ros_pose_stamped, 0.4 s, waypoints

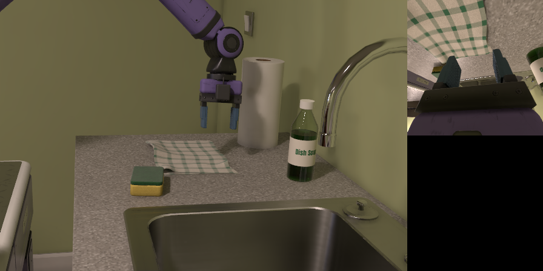R 398 -714 1009, -18 5 -98, -12 -99 -3, 60. Camera -794 -397 1334, 93 -22 -28, -22 -98 5
pose: {position: {x: 0.3980, y: -0.7139, z: 1.0089}, orientation: {x: -0.994, y: 0.057, z: 0.092, w: 0.022}}
gripper: {position: 0.0599}

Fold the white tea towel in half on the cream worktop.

pose: {position: {x: 0.4012, y: -0.6542, z: 1.0627}, orientation: {x: -0.998, y: 0.058, z: 0.017, w: 0.001}}
